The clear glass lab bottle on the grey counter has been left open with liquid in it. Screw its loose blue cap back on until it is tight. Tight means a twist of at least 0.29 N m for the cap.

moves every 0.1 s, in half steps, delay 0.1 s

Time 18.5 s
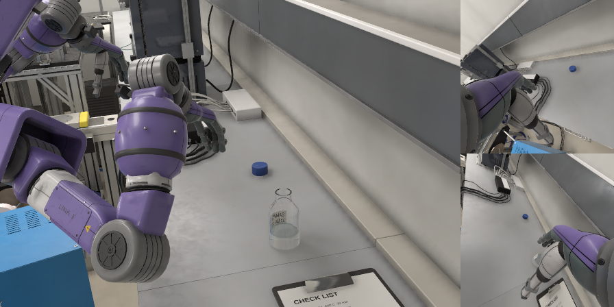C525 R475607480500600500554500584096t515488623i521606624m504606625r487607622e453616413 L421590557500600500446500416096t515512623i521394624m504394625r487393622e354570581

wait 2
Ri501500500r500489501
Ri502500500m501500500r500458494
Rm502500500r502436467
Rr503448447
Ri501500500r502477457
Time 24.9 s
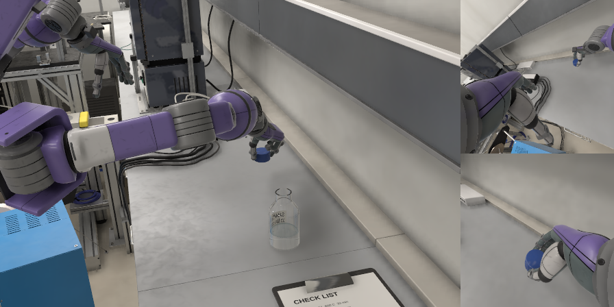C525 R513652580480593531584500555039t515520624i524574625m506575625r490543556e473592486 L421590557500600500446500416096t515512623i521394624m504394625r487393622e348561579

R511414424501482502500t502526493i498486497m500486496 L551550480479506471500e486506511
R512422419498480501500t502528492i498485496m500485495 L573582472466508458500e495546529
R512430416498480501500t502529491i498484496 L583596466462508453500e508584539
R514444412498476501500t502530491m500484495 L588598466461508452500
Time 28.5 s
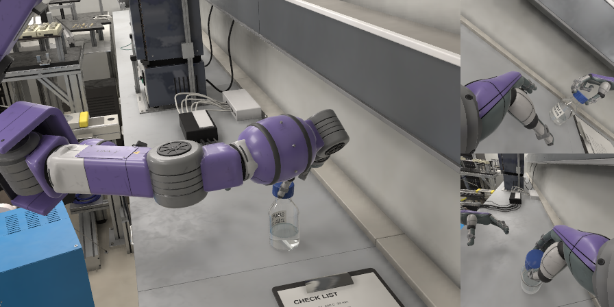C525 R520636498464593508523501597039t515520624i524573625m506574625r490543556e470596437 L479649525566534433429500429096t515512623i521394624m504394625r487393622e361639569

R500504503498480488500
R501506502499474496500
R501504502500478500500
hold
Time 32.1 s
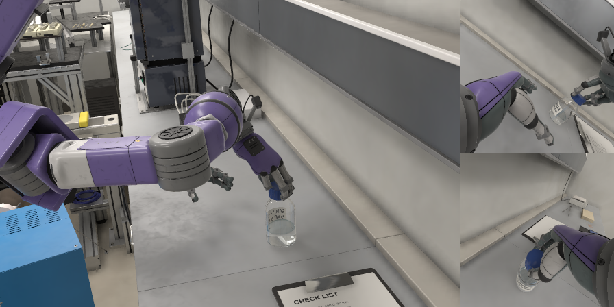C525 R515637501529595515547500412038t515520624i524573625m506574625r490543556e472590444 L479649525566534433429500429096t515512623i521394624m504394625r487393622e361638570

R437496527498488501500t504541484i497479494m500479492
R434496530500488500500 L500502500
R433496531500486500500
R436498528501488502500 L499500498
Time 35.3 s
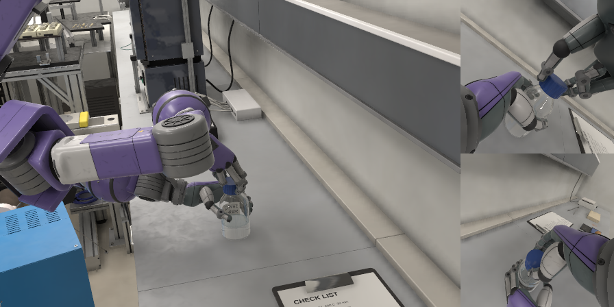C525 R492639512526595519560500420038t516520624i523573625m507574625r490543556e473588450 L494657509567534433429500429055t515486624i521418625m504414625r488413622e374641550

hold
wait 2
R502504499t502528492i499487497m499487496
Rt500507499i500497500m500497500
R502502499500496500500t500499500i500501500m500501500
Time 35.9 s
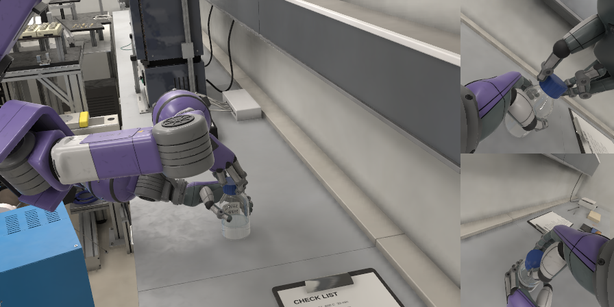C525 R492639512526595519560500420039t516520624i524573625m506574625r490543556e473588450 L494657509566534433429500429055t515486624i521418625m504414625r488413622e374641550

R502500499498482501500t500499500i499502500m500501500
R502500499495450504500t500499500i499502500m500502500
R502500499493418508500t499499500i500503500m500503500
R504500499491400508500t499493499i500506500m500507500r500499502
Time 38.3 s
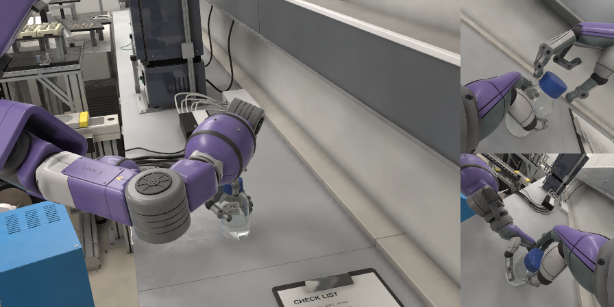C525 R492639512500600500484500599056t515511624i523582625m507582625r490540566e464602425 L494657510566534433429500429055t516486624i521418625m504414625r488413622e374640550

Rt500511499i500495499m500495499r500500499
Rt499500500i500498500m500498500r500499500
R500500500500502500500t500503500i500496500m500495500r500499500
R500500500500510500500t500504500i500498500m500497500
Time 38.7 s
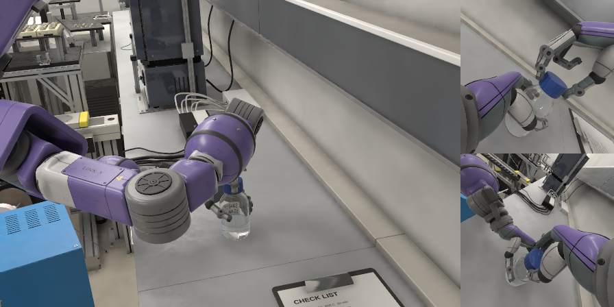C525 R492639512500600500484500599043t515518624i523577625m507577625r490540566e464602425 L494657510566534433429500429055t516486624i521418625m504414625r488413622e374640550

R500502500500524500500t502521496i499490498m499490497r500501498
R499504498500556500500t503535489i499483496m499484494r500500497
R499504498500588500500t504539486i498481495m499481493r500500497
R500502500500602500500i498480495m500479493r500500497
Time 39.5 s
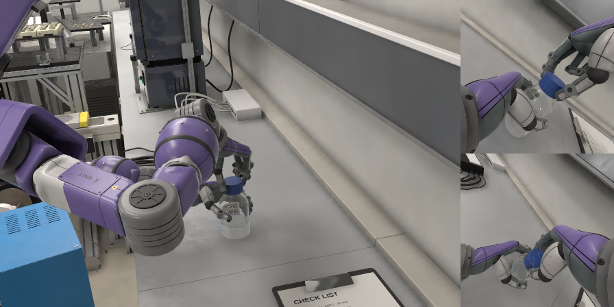C525 R492640512500600500578500563038t515522624i524574625m506575625r490540560e461605422 L493657509566534433429500429055t515486624i521418625m504414625r488413622e374640549

R501502502500612500500t501519495i499490498m500490497r500501497e544438580
R501502502499614498500t501516497i499492499m500491498r500501498e545436597
R500502500500612500500t500514497m500492498e534444603
R500504500500612500500t500516497m500491498r500501499
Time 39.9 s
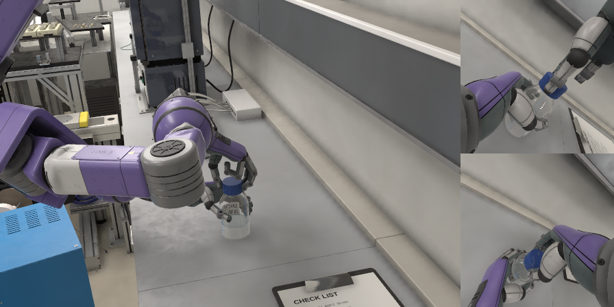C525 R492640512500600500599500488039t516520624i524574625m506575625r490541557e470594436 L493657509566534433429500429055t515486624i521418625m504414625r488413622e375641550

R500504500498612501500t501518496i499491498r500501499e513438602
R500504500498612501500t501521495i499490498m500489497r500501499e502428598
R500504500498610501500t501523494i499489498e490426590
R500502500500578500500t501524494m499488497e489446563
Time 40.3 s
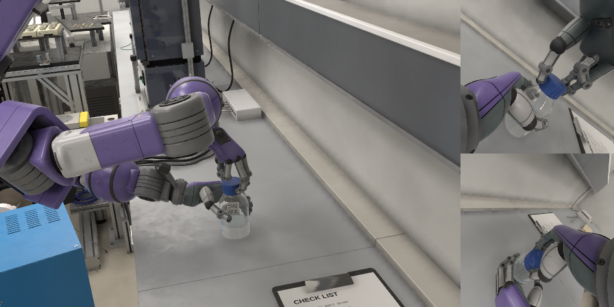C525 R492640512500600500561500420039t515520624i524574625m507575625r490543556e473581457 L493657510567534434429500429055t515486624i521418625m504415625r488413622e374641550

R499502498500536500500i498489498
Rt502525494
Rt502524494
Rt502520495i499491498m500491497
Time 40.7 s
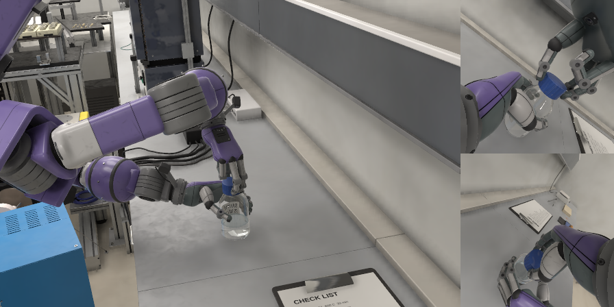C525 R492640512500600500538500408039t515520624i524573625m506575625r490543556e472574465 L493657510566534433429500429055t515486624i521418625m504415625r488413622e374641550

R500502500t500509498i500496499m500496499
Rt499500500i500501500m500501500e497494503
R500500500500496500500t499499500
R500498500500486500500t500499500i500502500m500502500e496486495 Li499524496m501515497r499507499
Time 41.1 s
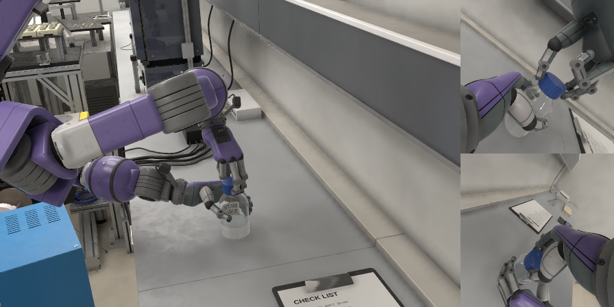C525 R492640512500600500539499408042t515518624i524575625m506576625r490543556e471573465 L493657510567534433429500429055t515486624i521418625m504415625r488413622e374641550

R500498500501452502500t500499500i500503500m500503500e491474476
R500500500501414502500t499496500i500505500m500505500r500500501e490484446
R497502497500392500500t499492500i500507500m500507500r500498505e496514416
R499498498500388500500i500506500m500505500r500499505e499544396
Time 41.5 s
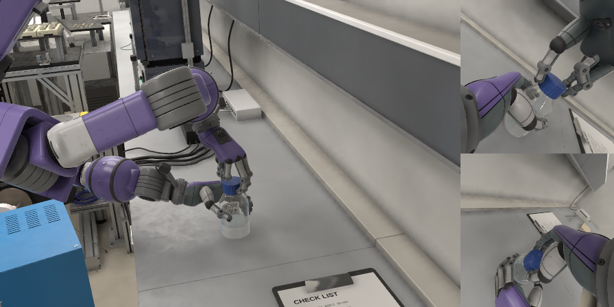C525 R492640512500600500573500432049t515515624i524578625m506579625r490543556e470570460 L493657510567534433429500429054t515486624i521418625m504415625r487413621e374641550

R500498500501388502500t500496500r500499505
R499502498500386500500r500499505
R500498500502390499500t500501500r500499505
R498502501500394500500e471676423
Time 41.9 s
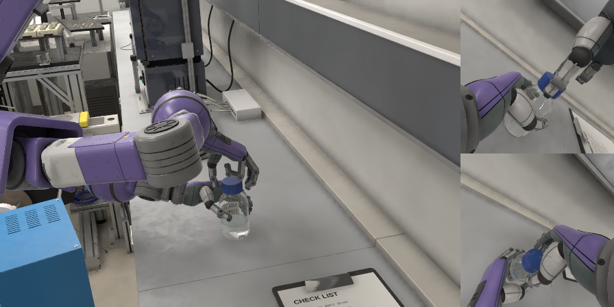C525 R492639512500600500599500515059t515509624i524583625m506583625r490540564e468594432 L493657510567534434429500429054t515485624i521418625m505415625r487413621e374641551

R498502501500392500500e463658450
R502502499500390500500e462616469 Lr501508500
R502504496500388500500
R503498497500388500500
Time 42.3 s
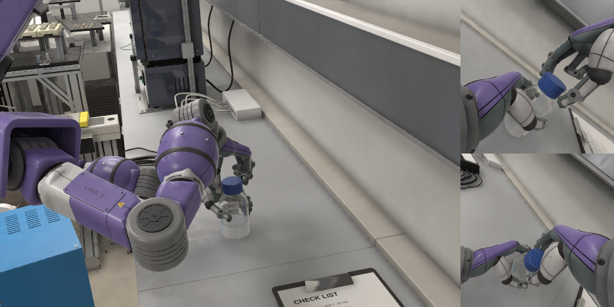C525 R492640512499600500560501580058t515510624i524583625m506583625r490540566e461619425 L493657510567534434429500429054t515485624i521418625m505415625r487413621e374641550

R502502499500386500500
R501500502500384500500
R503498500502414499500
R504498499502458499500
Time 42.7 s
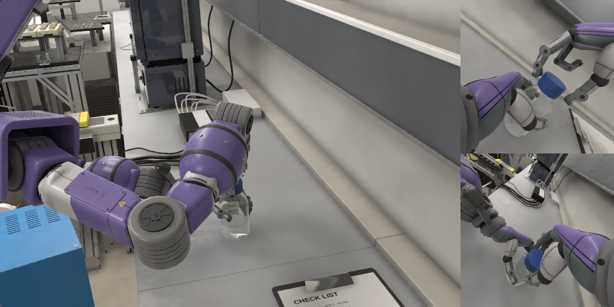C525 R492640512500600499494501600058t515510624i524583625m506583625r490540566e463616426 L493657510567534434429500429054t515485624i521418625m505415625r487413621e374641550

hold
R499500498
Rt500501500i500499500
R498500501t500506500i500493500m500494500
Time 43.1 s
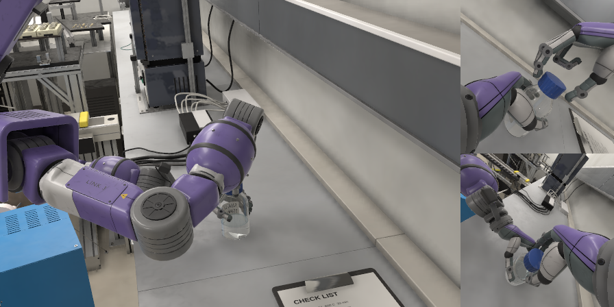C525 R492639512500600500485500599058t515510624i524583625m506583625r490540566e464612427 L493657510567534434429500429054t515486624i521418625m505415625r487413621e374641550

R498502501t500512500i500489500m500489500
Rt500507500i499497500m500497500
Rt501519497i499492499m500492498r500500498
R500500500t503531491i498485497m499486495r500500497
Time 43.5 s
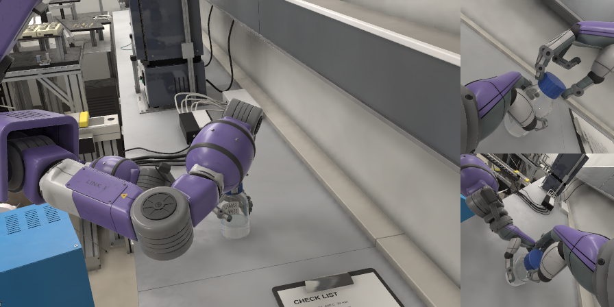C525 R492640512500600500485500599042t515520624i524576625m506577625r490541565e464612427 L493657510567534434429500429054t515485624i521418625m505415625r487413621e374641550

Rt504538486i498480495m499481493
R500500500500506500500t504536487i498480495r500500497
R500502500500514500500t504537486i498477494m500479493r500500497
R500504500500540500500t504534488i498479495m500481494
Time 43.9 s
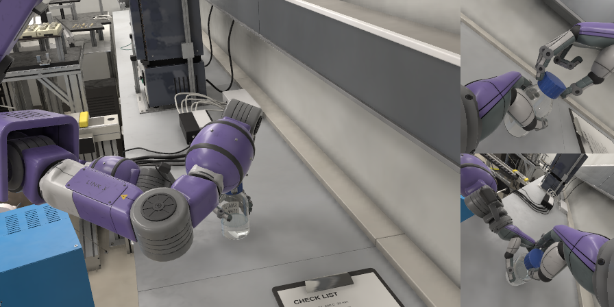C525 R492640512500600500488500599038t515522624i524575625m506575624r490541562e464612427 L493657510566534433429500429054t515485624i521418625m505415625r487413621e374641550

R498504501500574500500t504530490i498481496m500483495r500501497
R498504501500596500500t503526492i498485497m500486497
R500504500500604500500t503522494i498488498m500489498r500501497
R500504500500602500500t503519495i498489498m500491498
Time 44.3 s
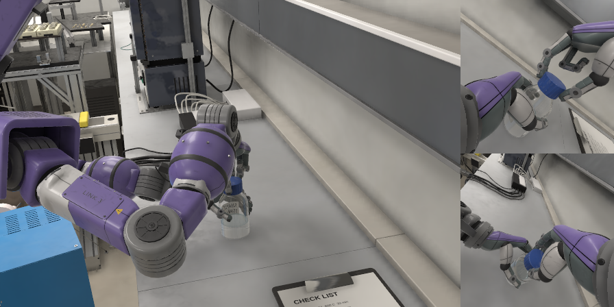C525 R491640512500600500539500592039t514521624i524574625m506575625r490542558e461619425 L493657510566534433429500429053t515485624i521418625m505415625r487413621e374641550

R500504500499604498500t503517496i499491498m499492498r500501498
R500504500499606498500t502515497i499491499
R500504500500604500500t502517497i499490499m500491498r500501499
R500504500500604500500t502521495i498488498m500490497
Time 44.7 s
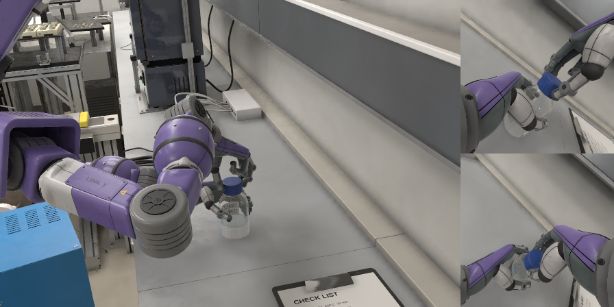C525 R491640512500600500594500533040t515520624i524575625m506575625r490543556e466603429 L493657510566534433429500429053t515485624i521419625m505415625r487413621e374641550

R502504499498604501500t503524494i498487497m500489497e523322592
R502504499498606501500e513360612
R501504502500602500500e508412612
R500502500499580498500t502524494
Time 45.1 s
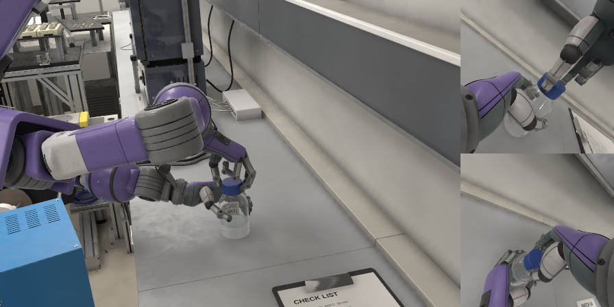C525 R491640512500600500595500469039t514520624i524574625m506574625r490543556e469578443 L493657509566534433429500429053t515485624i521419625m505415625r487413621e374641550

R500502500500538500500
R500502497t507524494i498490498 Lt504462489r501509500
hold
Rt509523495m499490498
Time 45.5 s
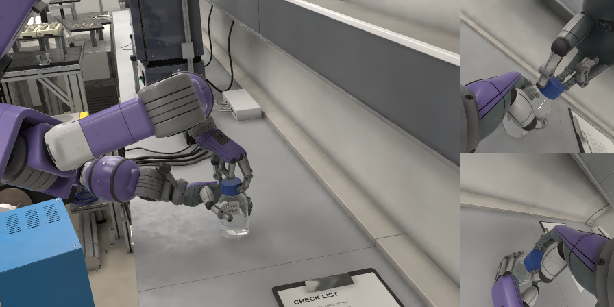C525 R491640512500600500584500446039t511520624i524573625m507574625r490543556e470571454 L494657509566534433429500430050t515484624i521420625m505417625r487413621e374640550

R502502499500516500500t509535489i498484497m499484496
R500502497500538500500t510541485i497481495m499481494
R500504497500554500500t511543483i497479494m499479493
R500504497500560500500t512544483
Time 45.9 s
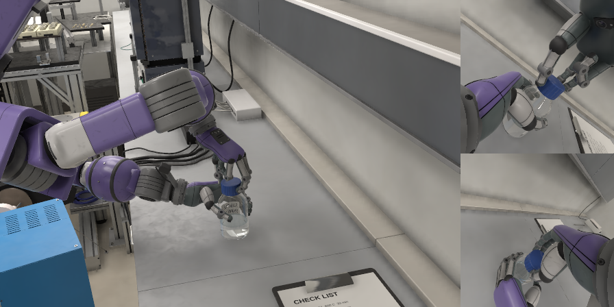C525 R491640512501600500571500430038t510520624i525572625m507574625r490543556e470569459 L494657509566534433429500430050t515484624i521421625m505417625r487414621e375640550

R502504499500548500500
Rt516543483
R500502497501508502500
Rt519542484i496482495
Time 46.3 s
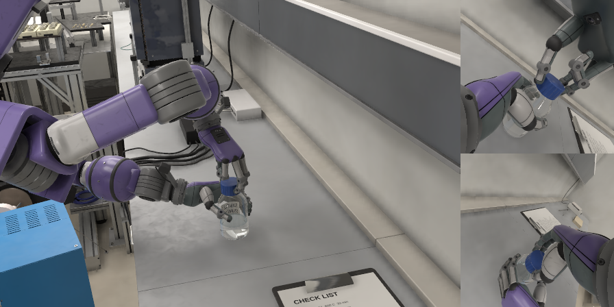C525 R492640513501600499556499417037t507521623i525570625m507574625r490543556e470568464 L493657509566534432428500430050t515484624i521421625m505417625r488414621e374640550

Rt520540485i496483496m498479493 Lt505462489i499520497m499511498r501508500
R500504497501500502500 Lt502481497i499510499m500505499r500504500
R500504497501498502500t520539485m498480493 Lt500501500i500501500m501500500r500499500
R500504497501498502500t519539486i497483495m498481494 Li500499500m500499500
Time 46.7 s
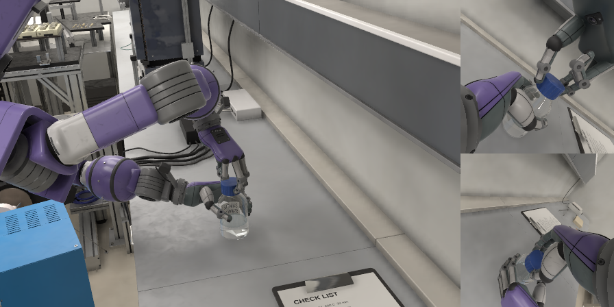C525 R491640513501600500557499418037t510520624i525571625m507574625r490543556e470568464 L494657509566534432428500430052t515485624i521420625m505417625r488414621e374640550

Rt517538486m498482494 Lt500501500i500498500m500498500r500498500
Rt511538487i497483495m499485495 Lt500501500i500499500m500498500r500497500
Rt504538487m500487496 Lt500502500i500499500m500497500r500497500
R503498497500500500500t501539486i498481495 L500500500t500510500i500493500m499491500r500492500
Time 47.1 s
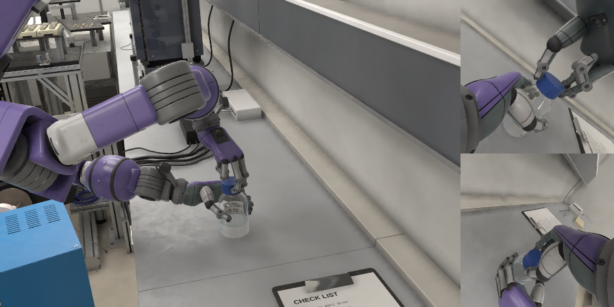C525 R491640512500600500558500418037t524519624i523573625m505570625r490543556e470568463 L494657510566534433429500430057t514488624i522417625m505414625r488410621e374640550

R503492497t499540485i499480494m501487495 Lt500514500i499486500m499484499r500487500
R513486494e493486495 L489494512t501517500i499480499m499483499r500485500
R527482489501502502500t497537487m501487495e492484491 L470484529t501517499i499486500m500487500
R542484482500502500500t497540485i498478494m500485494 L455476543i500494500m500494500r500496500
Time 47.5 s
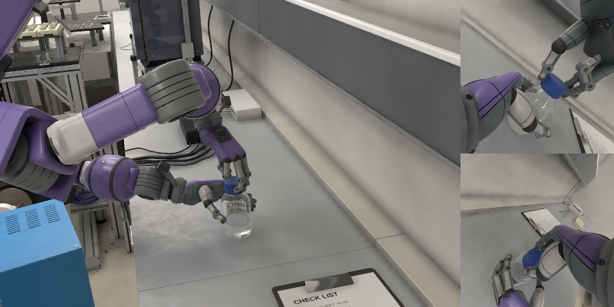C525 R493639511500600500558500418037t524520624i524574625m505571625r490543556e469567463 L492656511567534433429500429091t515504624i521398625m504397625r487395622e374640551

R552492476500502500500 L452476546i500498499
R564494472502504499500 L449470551i500499500e454488568
R569496468t498540485 L443460556e449476574
R567498469499504498500 L436454564e442468578
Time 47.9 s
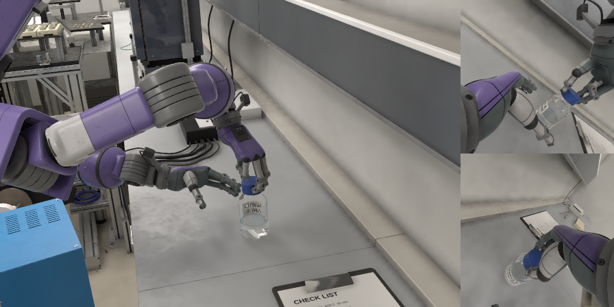C525 R505637506499600500556500417038t520520624i524574625m505572625r490543556e469568459 L482650522567534434430500429096t515513623i521394624m504394625r487393622e365639563

R563498470 L434450565e439464572
R556502473499502498500m501482493 L452462549e453470550
R548508477502502499500 L475480523e477482526
R532512485t502539485m500481493
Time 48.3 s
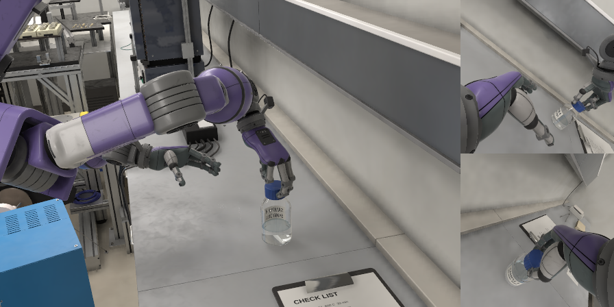C525 R517638500500600500554500416038t516521624i524574625m506574625r490543556e470571457 L471642533567534434430500429096t515513623i521394624m504394625r487393622e354633577

R515514493 L500502500
R503508500
hold
hold
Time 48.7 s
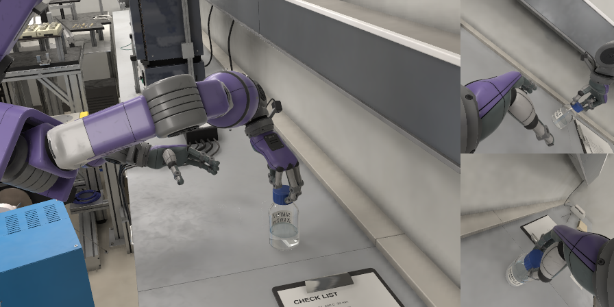C525 R520640499500600500554500416038t516521624i524573625m505574625r490543556e470572457 L470641533567534433429500429096t515513623i521394624m504394625r487393622e353632579

hold
hold
Rt502537487i497480495m500481494
R500504500t501519496i499490498m500491498
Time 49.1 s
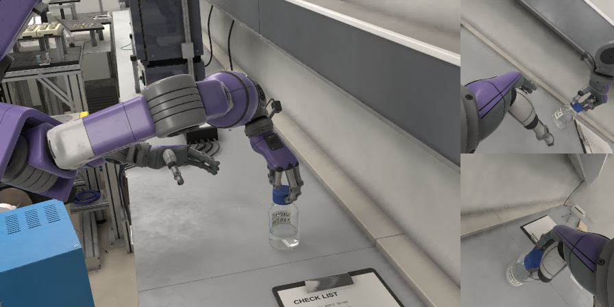C525 R520640499500600500554500416038t515521624i524573625m505574625r490543556e470572457 L470642533566534433429500429096t515513623i521394624m504394625r487393622e353632579

Rt500499500i501500500m500499500
Ri500501500m500501500
Rt500499500i500502500m500502500
Rt500499500i499502500m500502500
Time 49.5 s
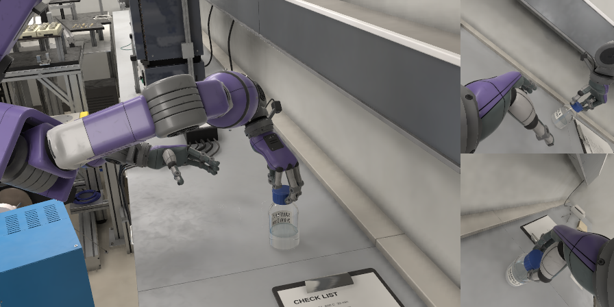C525 R520640499500600500554500416042t515518624i525575625m505575625r490543556e470572457 L470642533566534433429500429096t515513623i521394624m504394625r487393622e353632578

Rt500498500i500503500m500503500
Rt500491499i500508500m500509500r500498504
Rt500487500i500513500m500513500r500499505
Rt500485500i499517500m501517500r500499506
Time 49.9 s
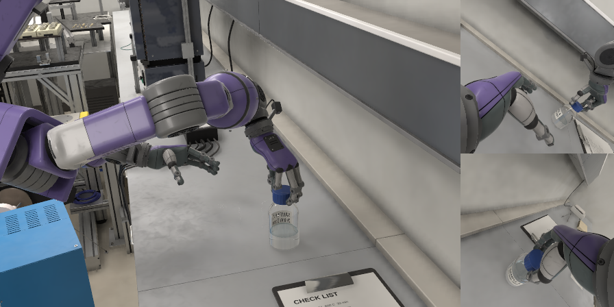C525 R520640499500600500554500416058t515510624i524583626m506584626r490541559e471572457 L470642533566534433429500429096t515513623i521394624m504394625r487393622e353632579

Rt500487500i499514500m501514500r500499506
Ri500507500m501507500
Rr500499503
Rt500499500
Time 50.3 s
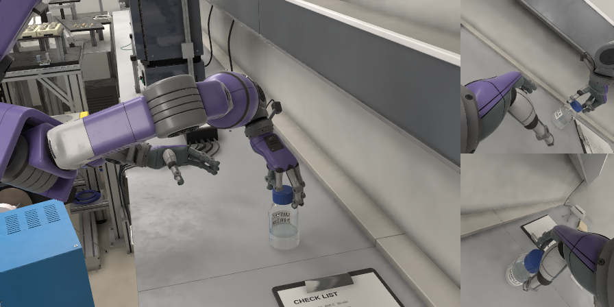C525 R520640499500600500554500416084t515497624i524596626m507597626r490540565e471572457 L470642533566534433429500429096t515513623i521394624m504394625r487393622e353632579

Rr500500501
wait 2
R500498500
R500496500
R500478500500490500500
R500452500500474500500
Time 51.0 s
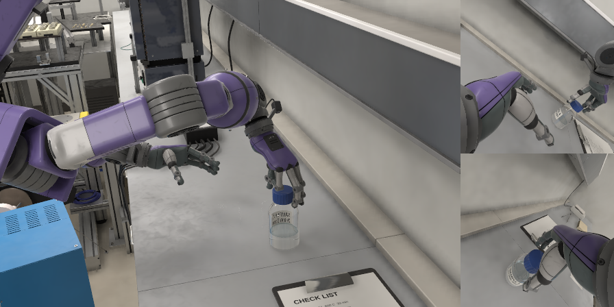C525 R520640499500600500554500416084t515497624i524596626m507596626r490540566e470572457 L470642533566534433429500429096t515513623i521394624m504394625r487393622e353632579

R492434496500464500500
R478428492500462500500
R460430488500466500500
R443434487500472500500e479492442
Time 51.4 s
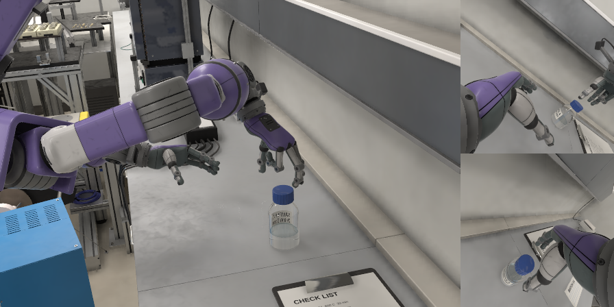C525 R517626498500600500573500432084t515497624i524596626m507596626r490540566e468570448 L470642533566534433429500429096t515513623i521394624m504394625r487393622e353632579

R433438484498478501500e471472451
R429438482498480501500e461454454
R445454485498484501500e464458468
R473478491e480476485
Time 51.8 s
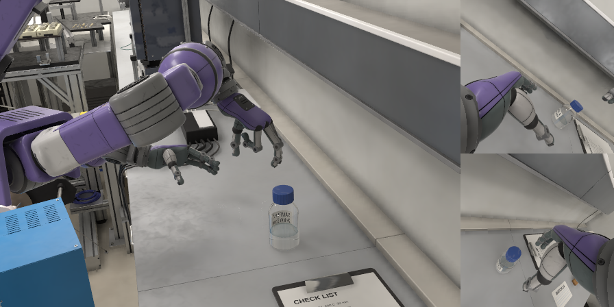C525 R504613495501600500584500445084t515497624i524596626m507596626r490540566e462566437 L470641533566534433429500429096t515513623i521394624m504394625r487393622e353632578

hold
hold
hold
hold
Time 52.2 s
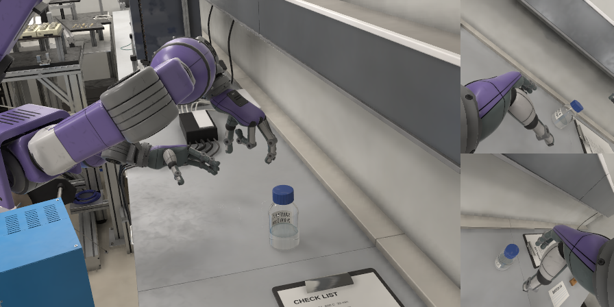C525 R502612494500600500584500446084t515497624i524596626m507596626r490540566e460563435 L470642533566534433429500429096t515513623i521394624m504394625r487393622e353632578

hold
hold
hold
hold
hold
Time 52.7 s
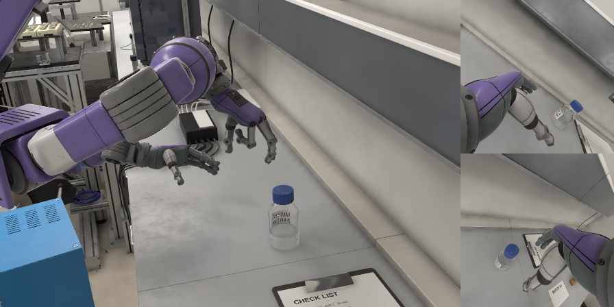C525 R502612494500600500584500446084t515497624i524596626m507596626r490540566e460563435 L470642533566534433429500429096t515513623i521394624m504394625r487393622e353632578

hold
hold
hold
hold
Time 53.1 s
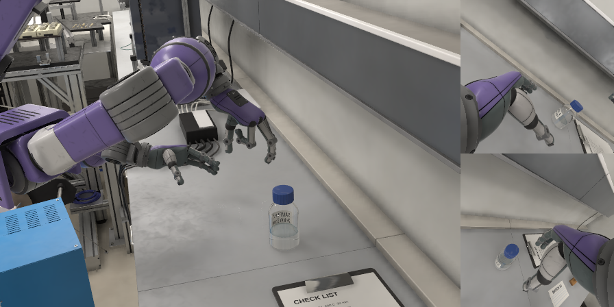C525 R502612494500600500584500446084t515497624i524596626m507596626r490540566e460563435 L470642533566534433429500429096t515513623i521394624m504394625r487393622e353632578

hold
hold
hold
hold
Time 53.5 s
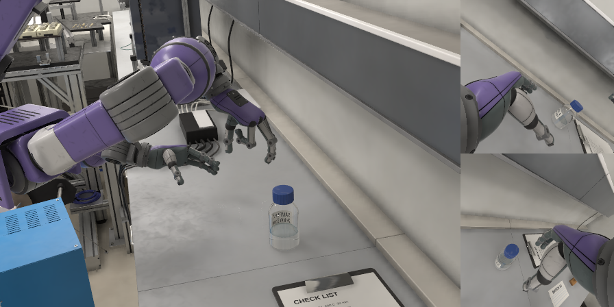C525 R502612494500600500584500446084t515497624i524596626m507596626r490540566e460563435 L470642533566534433429500429096t515513623i521394624m504394625r487393622e353632578

done
